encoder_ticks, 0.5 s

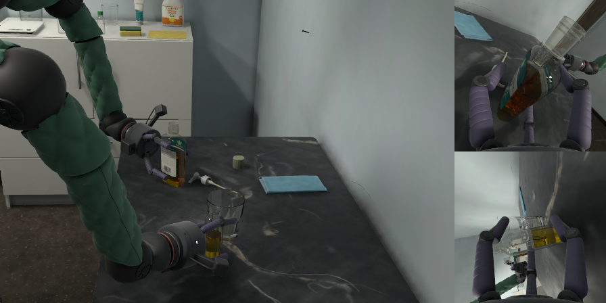R joints 14 58 41 67 120 54 57, 639 -18 52, 68 68 -26, 19 -52 -83, 77. L joints 47 65 12 82 81 72 68, 552 286 73, 67 -74 -10, -32 -40 86, 88. Torso joints 277. Camera 535 -913 648, 11 90 -42, 99 -10 5
2212,2712,2519,2810,3412,2664,2693,77,2583,2785,2181,2981,2968,2868,2822,88,277

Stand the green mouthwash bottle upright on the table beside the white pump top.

2226,2689,2529,2833,3404,2672,2684,77,2601,2776,2180,2987,2951,2875,2824,88,277
